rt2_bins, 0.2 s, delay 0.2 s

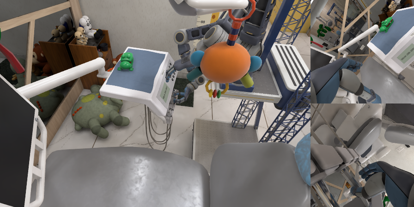R 524 73 790, 96 25 -13, -28 94 -19, 36, tips 13 16 105, 18 64 105, 4 64 105, -11 64 102. L 501 395 1233, 0 0 -100, -100 0 0, 81, tips 13 10 103, 18 -89 104, 3 -89 105, -11 -90 102. Camera 502 1034 1752, 11 -68 -73, -99 -17 0

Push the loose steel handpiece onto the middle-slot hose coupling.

0 128 128 128 128 128 128 141 128 128 129 128 128 128 128 128 128 128 128 128 128 128 128 128 128 128 0 128 128 128 128 128 128 128 128 128 128 128 128
